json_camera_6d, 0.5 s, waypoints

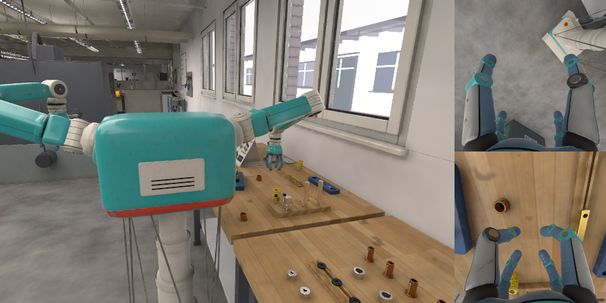R 246 83 1395, -1 97 26, 82 16 -55, 47, tips 0 -30 123, 30 0 123, 0 30 123, -30 0 123. L -662 -31 1054, -1 97 26, 96 -6 27, 126, tips 0 73 123, 73 0 123, 0 -73 123, -73 0 123. Base. Camera 529, 1 -97 -26
{"right": {"position": [0.246, 0.083, 1.395], "rotation": [0.576, -0.202, 0.792, 0.817, 0.158, -0.554], "gripper": 0.047, "thumb": [0.000, -0.030, 0.123], "index": [0.030, 0.000, 0.123], "middle": [0.000, 0.030, 0.123], "ring": [-0.030, 0.000, 0.123]}, "left": {"position": [-0.662, -0.031, 1.054], "rotation": [-0.275, -0.251, 0.928, 0.961, -0.062, 0.269], "gripper": 0.126, "thumb": [0.000, 0.073, 0.123], "index": [0.073, 0.000, 0.123], "middle": [0.000, -0.073, 0.123], "ring": [-0.073, 0.000, 0.123]}, "base": [0.000, 0.000, 0.000]}

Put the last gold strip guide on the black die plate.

{"right": {"position": [0.373, 0.103, 1.403], "rotation": [0.497, -0.213, 0.841, 0.867, 0.136, -0.479], "gripper": 0.047, "thumb": [0.000, -0.030, 0.123], "index": [0.030, 0.000, 0.123], "middle": [0.000, 0.030, 0.123], "ring": [-0.030, 0.000, 0.123]}, "left": {"position": [-0.662, -0.031, 1.054], "rotation": [-0.275, -0.250, 0.928, 0.961, -0.062, 0.269], "gripper": 0.126, "thumb": [0.000, 0.073, 0.123], "index": [0.073, 0.000, 0.123], "middle": [0.000, -0.073, 0.123], "ring": [-0.073, 0.000, 0.123]}, "base": [0.000, 0.000, -0.001]}
